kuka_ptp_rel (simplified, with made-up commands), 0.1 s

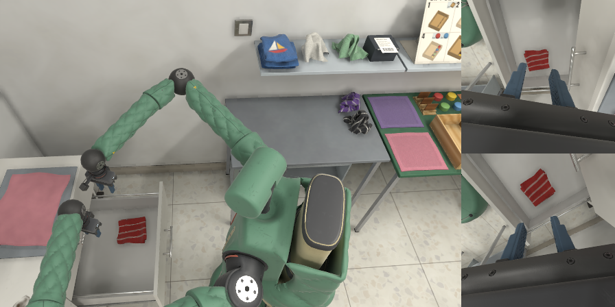R joints 107 34 -104 107 -79 82 -20, 731 -65 852, 0 0 -100, 100 0 0, 40. L joints 115 43 -114 115 106 -72 -23, 691 134 851, -1 -10 -100, 100 1 -1, 37. Torso joints 455. Base. Camera 57 553 2120, 13 -60 -79, -97 -26 3

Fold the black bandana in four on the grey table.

R: GRIP(37.2)
